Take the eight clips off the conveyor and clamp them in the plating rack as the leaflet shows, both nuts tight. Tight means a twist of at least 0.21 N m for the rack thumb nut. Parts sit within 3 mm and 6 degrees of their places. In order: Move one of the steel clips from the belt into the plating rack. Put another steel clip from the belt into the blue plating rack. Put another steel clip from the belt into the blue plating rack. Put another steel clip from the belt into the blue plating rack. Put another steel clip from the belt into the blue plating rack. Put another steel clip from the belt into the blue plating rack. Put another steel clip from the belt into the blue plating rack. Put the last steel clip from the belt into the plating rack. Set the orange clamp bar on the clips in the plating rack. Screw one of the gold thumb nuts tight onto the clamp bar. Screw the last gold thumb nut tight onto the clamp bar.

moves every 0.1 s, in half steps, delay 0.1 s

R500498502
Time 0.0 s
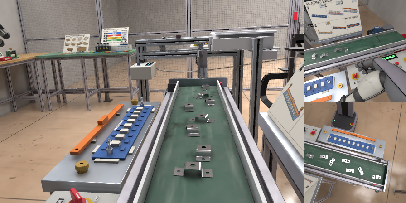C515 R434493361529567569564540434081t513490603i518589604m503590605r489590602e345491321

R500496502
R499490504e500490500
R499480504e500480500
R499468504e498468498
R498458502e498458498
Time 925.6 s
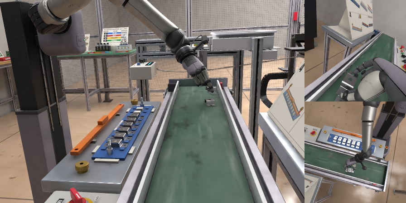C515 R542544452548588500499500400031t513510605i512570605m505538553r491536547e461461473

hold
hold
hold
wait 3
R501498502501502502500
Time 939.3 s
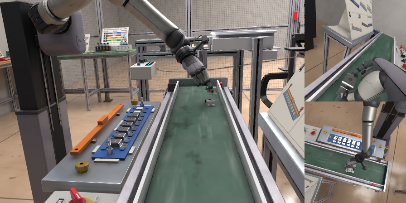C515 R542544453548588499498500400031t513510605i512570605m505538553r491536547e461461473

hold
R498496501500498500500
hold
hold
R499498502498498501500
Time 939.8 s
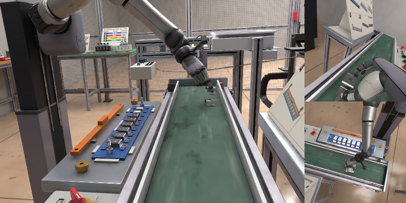C515 R542544452548588500499500400031t513510605i512570605m505538553r491536547e461461473

hold
hold
R499498502500500500500
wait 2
R499498502500502500500
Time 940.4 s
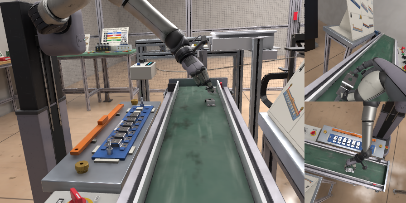C515 R542544452548588500500500400031t513510605i512570605m505538553r491536547e461461473

hold
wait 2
R499496502
R499496502500498500500
hold
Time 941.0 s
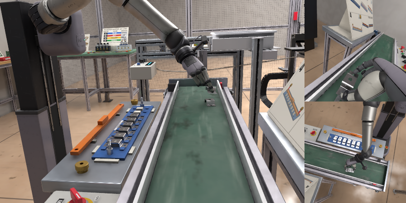C515 R542544452548588499499500400031t513510605i512570605m505538553r491536547e461461473

hold
hold
R497498503
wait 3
R498496501
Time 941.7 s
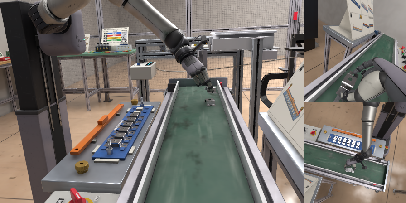C515 R542544453548588500500500400031t513510605i512570605m505538553r491536547e461461473

R498496501500502500500
hold
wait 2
R499498504
hold
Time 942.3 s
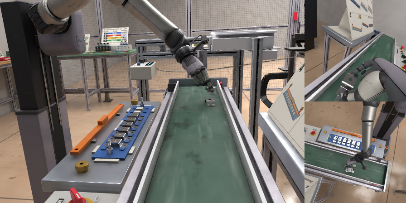C515 R542544452548588500499500400031t513510605i512570605m505538553r491536547e461461473

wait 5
R501498502500502500500
hold
hold
hold
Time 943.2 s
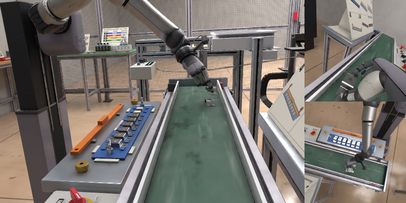C515 R542544452548588499498500400031t513510605i512570605m505538553r491536547e461462473

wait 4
R497496503499498498500
hold
hold
hold
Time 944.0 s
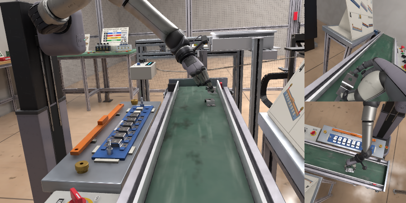C515 R542544453548588500499500400031t513510605i512570605m505538553r491536547e461461473

hold
R497498503498502501500
hold
hold
R499498502500500500500
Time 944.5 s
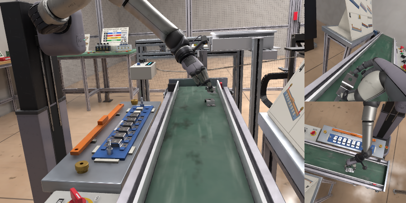C515 R542544452548588499498499400031t513510605i512570605m505538553r491536547e461461473

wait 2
R499496502500498500500
hold
R500496500500498500500
R498498501
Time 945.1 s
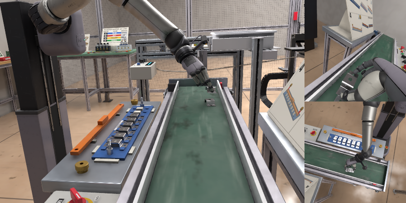C515 R542544452548588499499500400031t513510605i512570605m505538553r491536547e461461473

hold
R499498502
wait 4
R499498504
hold
hold
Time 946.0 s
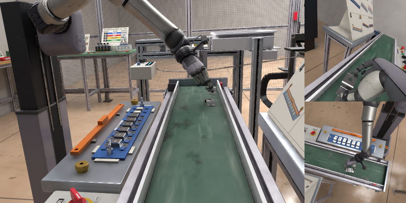C515 R542544452548588500500500400031t513510605i512570605m505538553r491536547e461461473

hold
hold
hold
R497496503
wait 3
R498498501502500499500
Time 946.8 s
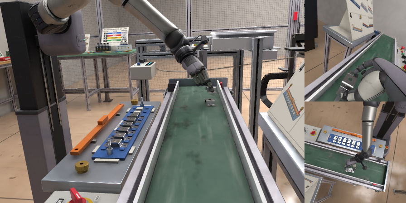C515 R542544453548588499500500400031t513510605i512570605m505538553r491536547e461461473

R499498502502498499500
R499498502
hold
hold
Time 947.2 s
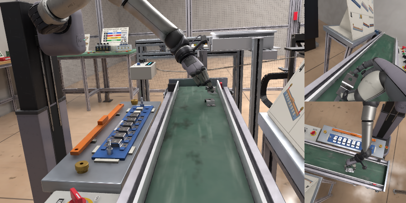C515 R542544452548588501500501400031t513510605i512570605m505538553r491536547e461461473

R487496506498492501500
R474496510498484501500e486472494
R455494516500474500500
R441492520500466500500
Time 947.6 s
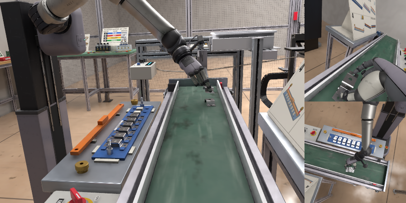C515 R540544453548588503507500400031t513510605i512570605m505538553r491536547e460459472

R433492522500460500500
R430494525500458500500
R430494525500456500500
R433494526500456500500
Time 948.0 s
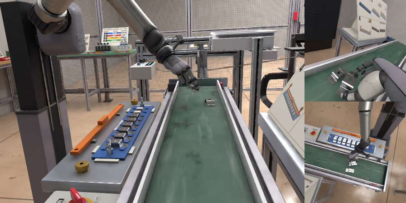C515 R528543457546588515531500405031t513510605i512570605m505538553r491536547e451451466

R432496524500456500500
R433500526500456500500
R433504526501456502500
R433508526501456502500
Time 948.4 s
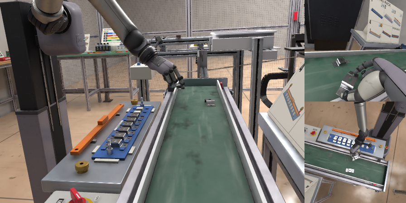C515 R515543462540588526556500417031t513510605i512570605m505538553r491536547e439449456

R434514524500456500500
R436518523500458500500
R437522525500458500500
R438524525500456500500
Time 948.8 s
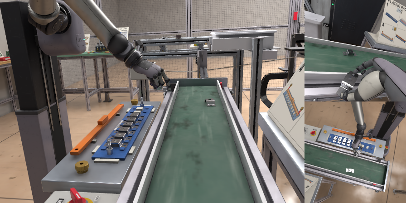C515 R503545466531588536576500435031t513510605i512570605m505538553r491536547e427452447

R438524525500456500500
R438524525502456499500
R438526525502456499500
R442530523500458500500
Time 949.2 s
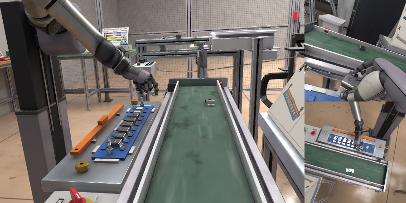C515 R492550471521588543591499458031t513510605i512570605m505538553r491536547e416458441

R450542521500460500500
R461550516500462500500
R476552509501474502500
R487546504
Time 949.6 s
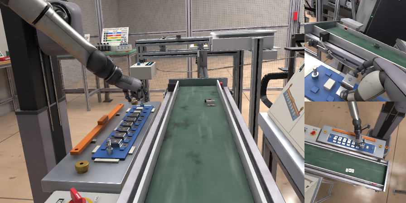C515 R483558474510588547598499482031t513510605i512570605m505538553r491536547e407467437

R497528503
R499512502
hold
hold
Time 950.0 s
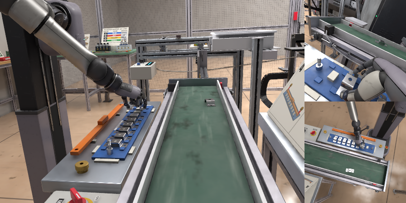C515 R482563474507588548599500485031t513510605i512570605m505538553r491536547e407473436

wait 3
R503500503
hold
R503500503
hold
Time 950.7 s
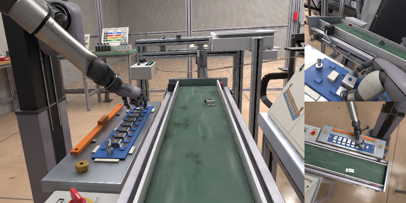C515 R482563474507588548599500485031t513510605i512570605m505538553r491536547e407473436

hold
hold
R500504500504500499500
R500510500510500497500
R501514498514500498500
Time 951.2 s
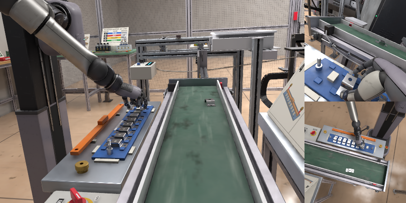C515 R482563474508587548599500484031t513510605i512570605m505538553r491536547e407474436

R501514496514500498500
R501512496
R499512498
R500510500
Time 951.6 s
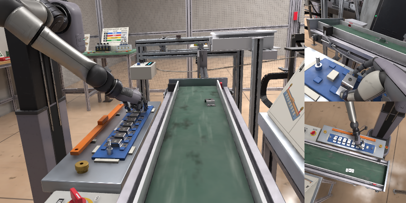C515 R482566474509583555599500485031t513510605i512570605m505538553r491536547e403481435

R501508502
R501508502
R501508502
hold
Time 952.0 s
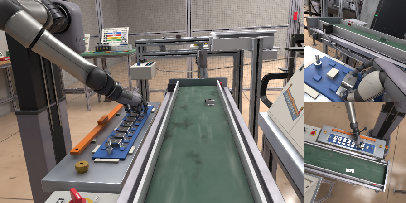C515 R482567474509583555599500485031t513510605i512570605m505538553r491536547e403483435

hold
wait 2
Rt500514498i501487499
Rt500506500i501494500m500499504r500499503
Rt499497500i500502500m500500505r500498507
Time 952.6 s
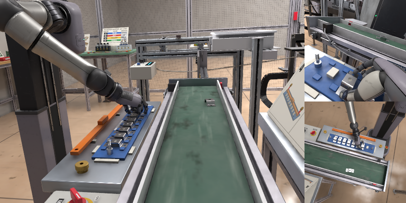C515 R482568474509583555599500485031t514510605i512569605m505538553r491536547e403483435

Rt499494500i500505500m500498507r500499506
Rt499493500i500506500m500499506r500500505
Ri500506500m500500505r500500503
Rt498495499
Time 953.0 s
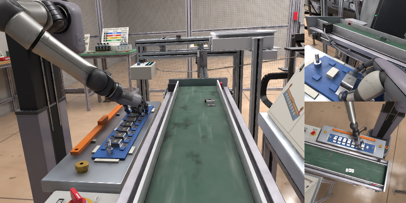C515 R482568474509583555599500485035t514506605i513573606m505536560r491534554e403483435

Ri500501500
Rt499502500i500496500
Rt499509500i500491500m500500498r500500498
Rt500515500i501486500m500500497
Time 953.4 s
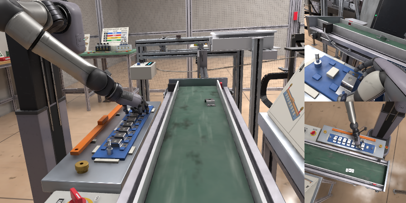C515 R482568474509583555599500485041t513503604i513575606m505537563r492534555e403483435

Rt499512500i500490500r500500497
Rt499502500i500498500m500500497
Rt499499500i499501500m500500497r500500498
R501496502m500500499
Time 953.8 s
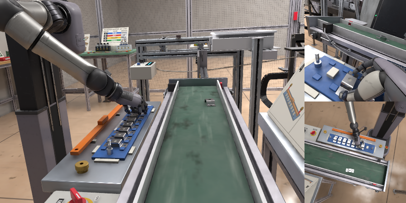C515 R482568474509583555599500485031t514509605i513569606m505537559r492534552e403483435

R501492502m500500501r500500501
R501486502t499496500i500505500m500500502
R501480502m500500504r500500504
R501480502t500496500i500505500
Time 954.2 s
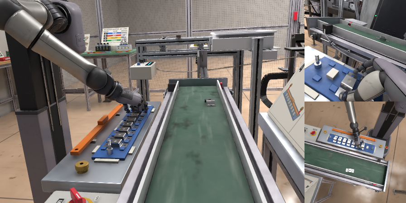C515 R482567474509583555599500485035t513507605i513571606m505537559r492534553e403482435

hold
hold
hold
hold
R501478504t500503500i500494500
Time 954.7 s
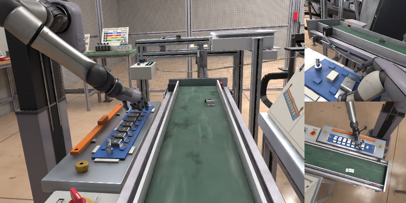C515 R482565474509583555599500485039t513504605i513575606m505537562r492534556e403480435

R503456503500502500500i500492500
R512438498500514500500t500503500
R521434492498530501500t500503500i500497500
R536444487498540501500t500503500
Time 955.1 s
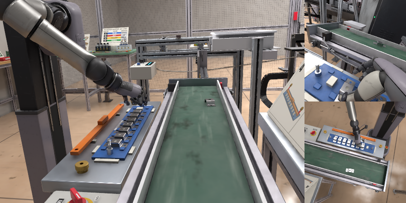C515 R483559474510583555598500482033t513506605i513568606m505537562r492534556e403474436

R547454484496542501500
R557466481496542501500t500503500
R561470482496544501500t500501500i500497500e558462518
R563472481498544501500t500505500i501493499m500500499r500500499e561466522
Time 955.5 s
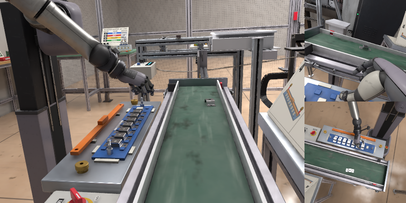C515 R491550470523584549591500458030t513509605i513567606m505537562r492534556e409463438

R561472482498544501500t500501500i500498500m499500500e564464527
R561474482498544501500t500501500i500502500m500500501r500499500e570462533
R564476483496544501500m500500501r500500501e572464539
R565480481497544503500
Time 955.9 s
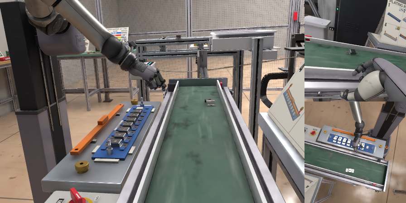C515 R503545466535585540576500435026t513512605i513564606m505537562r492534555e421456443

R565482481497544503500
R566484483499544502500
R566488483499544502500
R568492482499544502500
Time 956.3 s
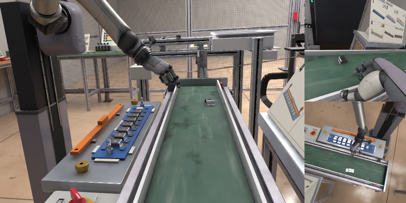C515 R515542462543586528555500416027t513512605i513566606m505537563r492534556e435450452

R568496482497542503500
R567498480496544501500e570514559
R568498482498544501500
R565500481499544502500
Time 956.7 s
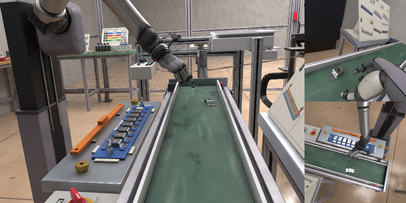C515 R528541458547587515530500405027t513512605i513566606m505537563r492534556e449450464

R564502483499540502500
R552510487501532502500
R539518491501522502500
R521516494
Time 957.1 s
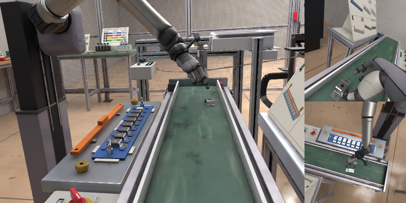C515 R540542454548588502506500400027t513512605i513566606m505537563r492534556e459457472

R508506500
hold
R499496502499500498500
hold
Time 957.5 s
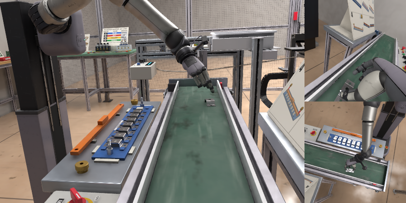C515 R542545453547588500501500400027t513512605i513566606m505537563r492534556e461461474

hold
R497510503t500501500i500499500
R494524502500502500500t500506499i500495499m500500499r500500499
R494540502t500503500i500498500
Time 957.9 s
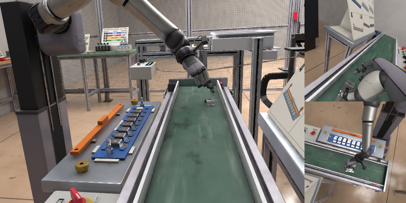C515 R542545453548588500501500400027t513512605i513566606m505537563r492534556e461461474

R497546503t500505499i500495499
R497540503498502499500t500499500i500501500
R497528503m500500501
R497514503
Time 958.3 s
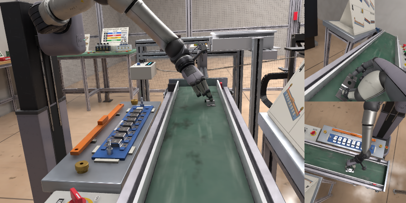C515 R542553453548588500499500400021t513516604i513562605m505537562r492534555e464466475

R499504502500500500500
hold
Rt499499500
hold
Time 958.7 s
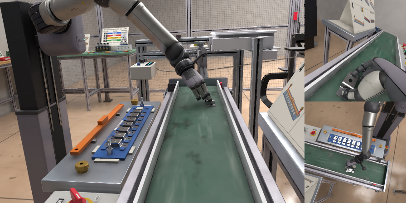C515 R542555453548588499499499400023t513515604i513564605m505537563r492534555e464468475

Rt499504500i500496500
Rt499505500
Ri500495500
Rt500504500i500496500
Rt499500500i499500500
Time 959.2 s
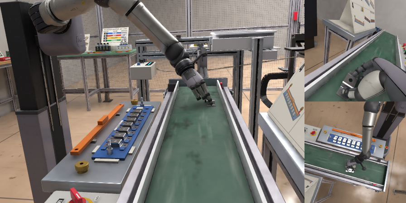C515 R542555453548588499499500400018t513518604i513560605m505537563r492534555e464468475

Rt499505499i500495499m500500499
Rt500510498i501491498m500500497r500500498
Rt500513497i502487497
R499496502t500508498i501492498m500500497r500500497
R499478502t499505499i500496499m500500497
R497454503500496500500r500500498
R488436508500484500500t500505499m500500497r500500498
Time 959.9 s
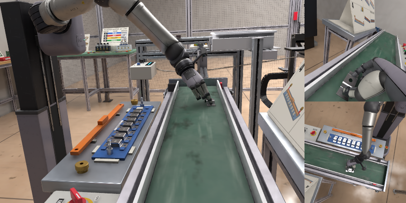C515 R542554453548588499499500400015t513520604i513558605m505537559r492534552e464467475

R472432512500468500500
R453450524500458500500
R438472531500456500500t501506499i501494499m500500499r500501499
R430490538500456500500t501507499i501492499m500501498r500501498
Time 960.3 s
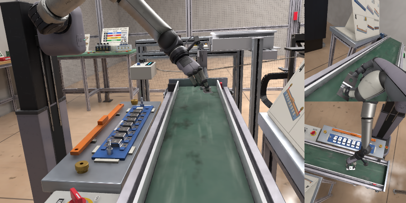C515 R538543455548588507515499401015t513520604i512559605m505537556r492534550e457456471

R427496541500454500500t501509498i501491498
R427498541500454500500t501510498i501490498m500501498r500501498
R427500543500454500500t502512497i502489497
R429502542500454500500m500500499
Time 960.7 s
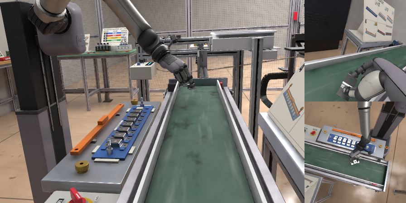C515 R525542462544588520542499409015t513520604i512558605m505538554r492535548e447449462

R431506541502454501500t501508499i501492499r500501499
R431512541502454501500t500506499i500494499
R431516541500454500500t500504499i500496499m500500501
R433522541500454500500i501495499r500499501
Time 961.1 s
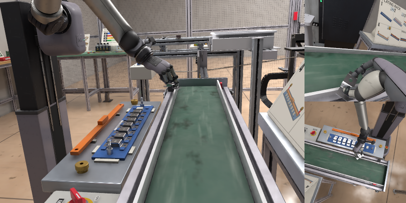C515 R512543469536588532566500425015t514520604i512558605m505538553r491536547e435449453

R432524539500456500500t500505499m500499502
R434526538500456500500r500499502
R434526538500454500500
R434528538500454500500
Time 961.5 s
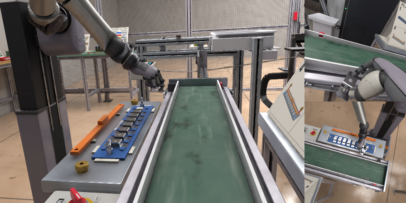C515 R499548476526588540584499446016t513519604i513558605m505537555r492535548e425455445

R436532538501454502500
R443542534501456502500
R454552528500460500500
R472554519500474500500
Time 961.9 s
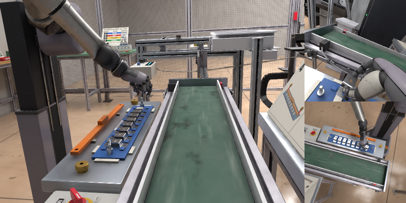C515 R488554483513588546596500472015t513520604i513558605m505537555r492535549e417462440

R486548508
R495532504500496500500
hold
hold
